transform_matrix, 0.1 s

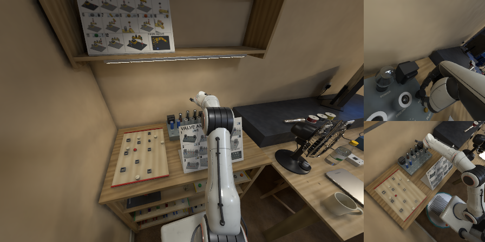R 771 -306 912, 0 0 -100, 40 -92 0, 3, tips 9 49 175, 27 84 178, 9 62 99, -14 58 88, -31 58 80. Base. Camera 26 131 1545, 77 -21 -61, -27 -96 0
matrix: 0.916 0.402 0.000 0.771 0.402 -0.916 0.000 -0.306 0.000 -0.001 -1.000 0.912; gripper: 0.003; thumb: 0.009 0.049 0.175; index: 0.027 0.084 0.178; middle: 0.009 0.062 0.099; ring: -0.014 0.058 0.088; little: -0.031 0.058 0.080
base: 0.000 0.000 0.000

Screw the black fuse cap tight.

matrix: 0.917 0.399 0.001 0.772 0.399 -0.917 0.001 -0.303 0.002 -0.001 -1.000 0.913; gripper: 0.000; thumb: 0.023 0.056 0.174; index: 0.024 0.076 0.175; middle: 0.009 0.062 0.098; little: -0.030 0.058 0.080
